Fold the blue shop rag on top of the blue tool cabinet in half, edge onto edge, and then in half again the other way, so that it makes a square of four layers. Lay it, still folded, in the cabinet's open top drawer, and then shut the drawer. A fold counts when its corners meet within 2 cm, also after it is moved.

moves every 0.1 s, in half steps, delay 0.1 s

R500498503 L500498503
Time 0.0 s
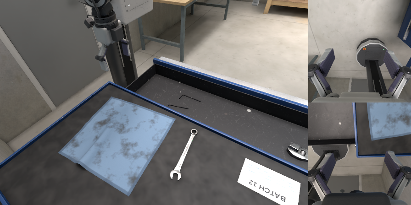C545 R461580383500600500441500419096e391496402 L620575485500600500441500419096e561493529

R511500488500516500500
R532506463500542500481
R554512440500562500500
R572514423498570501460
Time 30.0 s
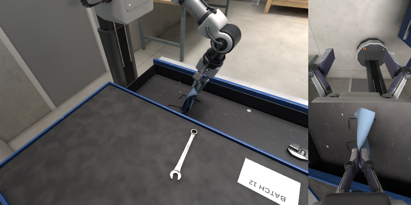C545 R535614383474595519577532444003e494522417 L621575485500600500441500419096e560492529

R558534457487500485500
R552538462485500479500
R547540466481500474500
R541540469480500472500
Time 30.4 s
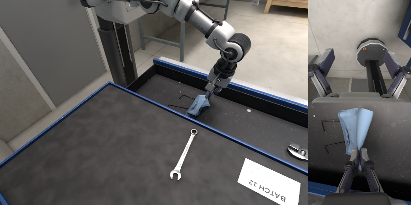C545 R546621374485598511579519442003e497539416 L621575485500600500441500419096e560492529

R540538470480500472500
R540540470480500472500
R541540469480500472500
R541536471478500474500
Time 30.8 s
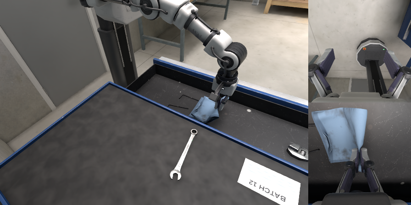C545 R555629368502600499581497441003e497544415 L620575485500600500441500419096e560492529

R537528475477500472500
R532522476479500471500
R532522476480500472500
R526520478486500480500
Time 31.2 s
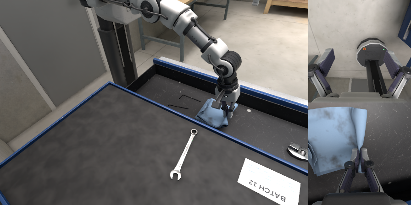C545 R563636362520597486578475443003e497546415 L621575485500600500441500419096e560492529

R523516484490500488512
R517504489494500492500
R511496494496500495519
R505486496
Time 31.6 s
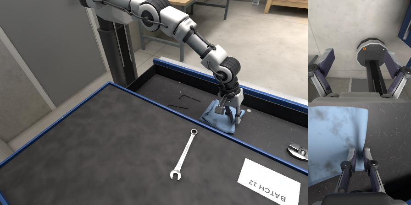C545 R568639359527594480576466445019e497554416 L621575485500600500441500419096e560492529

R500478500502500499500
R491460508505500503500
R484440516509500505500
R487414531512500508500
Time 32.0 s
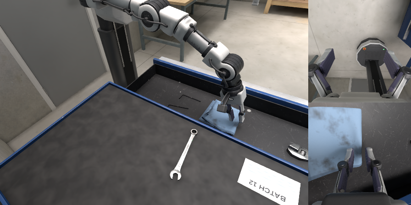C545 R568633358526595482576468444024e496554416 L620575485500600500441500419096e560492529

R495398548515498509500
R513392569515498509500
R525400591515498509494
R531426614515500509500
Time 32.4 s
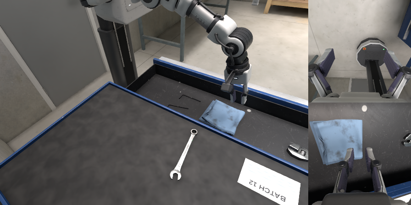C545 R569615368522597491578477442024e498535417 L620575485500600500441500419096e560492529

R531454630515498509488
R529482639515498509500
R527496641515498509496
R522504634516498510500
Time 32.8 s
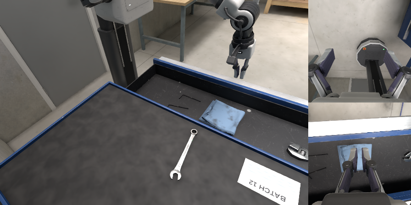C545 R575607392516599499580486441006e503522429 L621575485500600500441500419096e560492529

R521506623516498510495
R517506600516498507500
R512504575515500506500
R504502543511500504500
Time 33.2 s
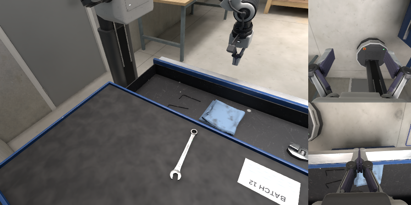C545 R580608414511599509581497441000e508521440 L621575485500600500441500419096e560492529

hold
R495500504
hold
hold
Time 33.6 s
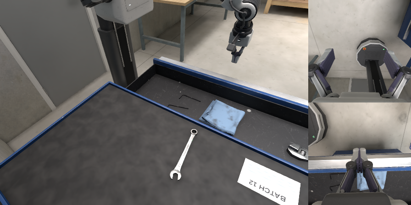C545 R580608418509599512581500441000e509522442 L621575485500600500441500419096e560492529

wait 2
R494498499
hold
R496498498
hold
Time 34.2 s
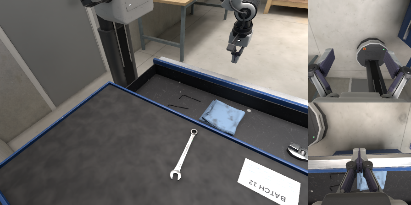C545 R580608418509599512581500441000e509522442 L621575485500600500441500419096e560492529

R496500501
hold
R485496489498500501500
R466490465495500504500
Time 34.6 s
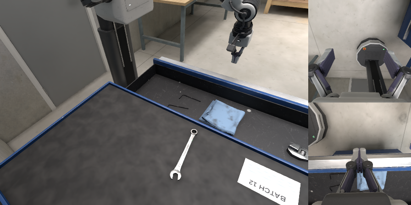C545 R580609417509599512581500441000e509522442 L621575485500600500441500419096e560492529

R448488439494500505510
R432490421494500505508
R421496407492500506512
R416502401492500506500
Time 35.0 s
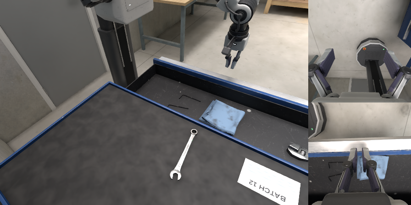C545 R570607405506599508581500441009e506518437 L621575485500600500441500419096e560492529

R416518401491500505509
R421544407491500505500
R431570419491500508500
R446586438492500506500
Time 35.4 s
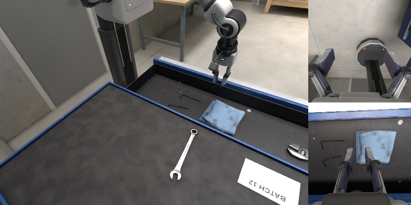C545 R555613386503600503581500441022e498516425 L620575485500600500441500419096e560492529

R462584456494500505500
R472572469
R482548481496500501503
R488522492
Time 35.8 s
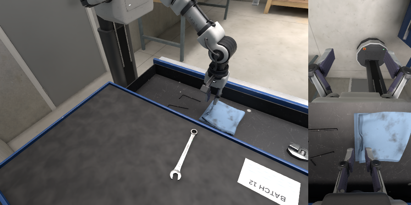C545 R548628377500600501581501441022e496528418 L621575485500600500441500419096e560492529

hold
hold
hold
hold
hold
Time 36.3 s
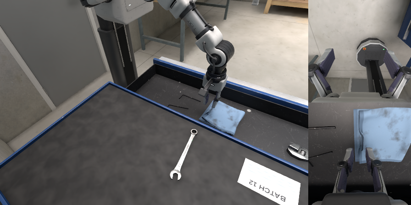C545 R547630376500600500581500441025e496530417 L620575485500600500441500419096e560492529

hold
hold
R500496503
hold
R500498503
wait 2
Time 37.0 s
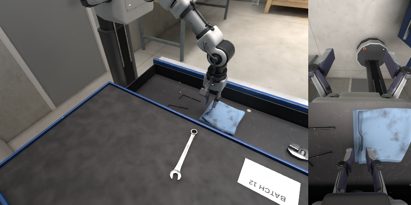C545 R547630376500600500581500441025e496530417 L620575485500600500441500419096e560492529

hold
R497524503
R500550503502500499500
R500560503
R500546500502502499489
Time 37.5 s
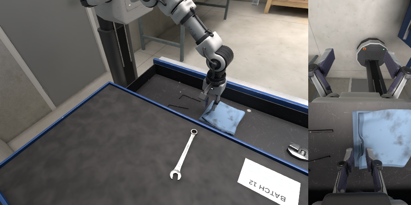C545 R548636376500600500581500441025e497534417 L620575485500600500441500419096e560492529

R500524500
R500506500499500498488
R500496500
R500496500
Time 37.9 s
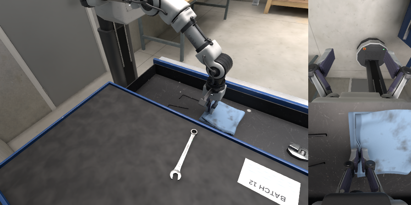C545 R548641376500600500580500441005e497541416 L620575485500600500441500419096e560492529

hold
hold
hold
R497498503500500500495
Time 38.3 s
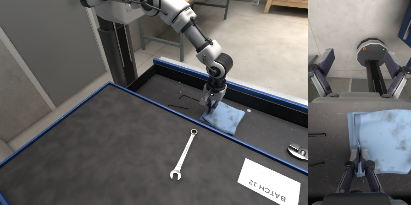C545 R549641375500600500581500441005e497541416 L621575485500600500441500419096e560492529

R498498501
hold
hold
hold
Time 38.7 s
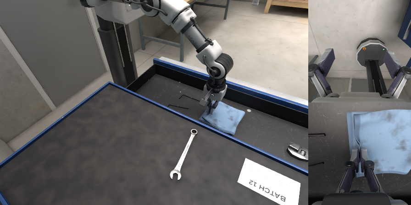C545 R549641375500600500581500441003e497542416 L620575485500600500441500419096e560492529

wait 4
R482490507500496500500
R468484511500490500500
R472484510
hold
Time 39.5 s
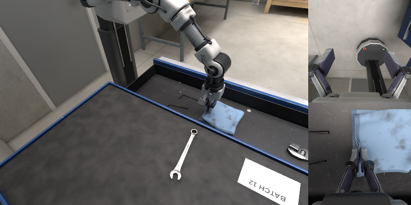C545 R546640376500600500582500443003e496537416 L621575485500600500441500419096e560492529

R497496503
hold
hold
R495498504500500500513
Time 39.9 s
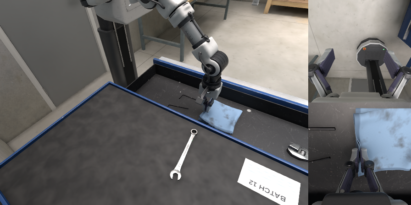C545 R545639376500600500583500444003e496535415 L620575485500600500441500419096e560492529

R494498505
R491498508
R488500510
R483504511
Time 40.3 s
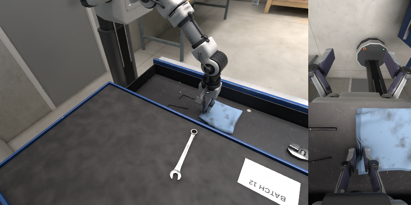C545 R544639377500600501583500444016e496534415 L620575485500600500441500419096e560492529

R482506512
R485508510
R486508509
R491508508
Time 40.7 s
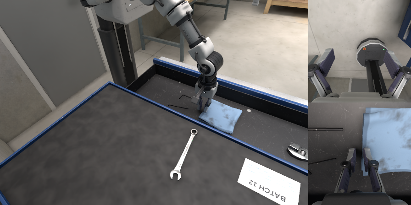C545 R541640379500600500583500444016e496532415 L620575485500600500441500419096e560492529

R495500504
R497482503
R500464503
R508442509
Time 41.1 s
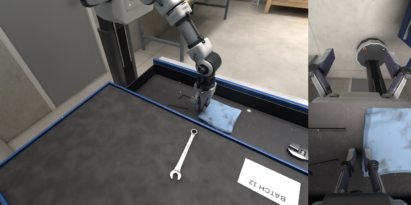C545 R540641379500600501583500444016e495531415 L620575485500600500441500419096e560492529

R516436516
R511454514
R505480506
R498498501
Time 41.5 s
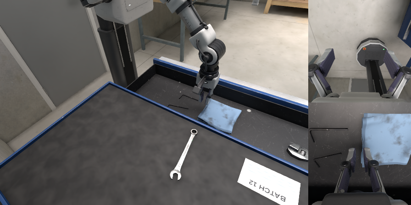C545 R542630381500600500583500444016e495523418 L620575485500600500441500419096e560492529

hold
hold
hold
R493500482494500502500
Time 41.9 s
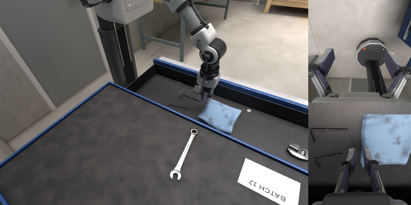C545 R543630381500600501583500444016e495523418 L621575485500600500441500419096e560492529

R487502459491502505500
R481504443488504507500
R479506437488504507500
R479514437488502507500
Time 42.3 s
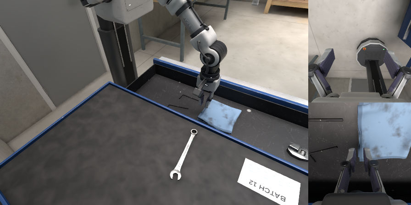C545 R541631375497600496582500443016e494526416 L621575485500600500441500419096e560492529

R481522443488502507500
R489528465488502507500
R495532488488504507500
R500528503491502505500
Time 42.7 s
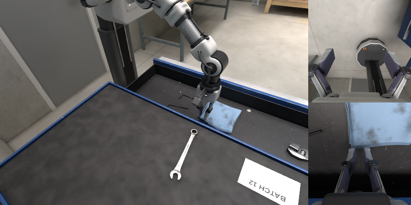C545 R538635363492599489581500442016e493535412 L620575485500600500441500419096e560492529

R502522509
R502516509
R502516509
hold
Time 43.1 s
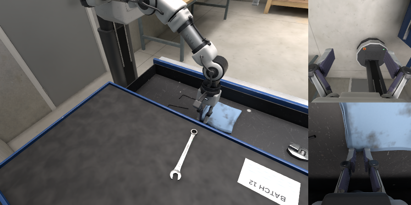C545 R538640364489598485581500441016e495539414 L620575485500600500441500419096e560492529

hold
R498488504
R499470506
R506440513505500496500
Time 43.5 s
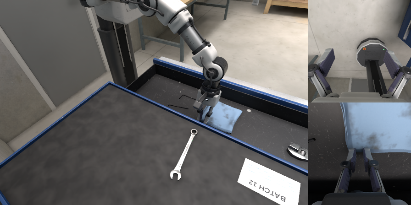C545 R539641364490598485581500441016e495540414 L620575485500600500441500419096e560492529

R512416524508500494500
R527400542511500491500
R541398559512500493500
R557404575512500493500
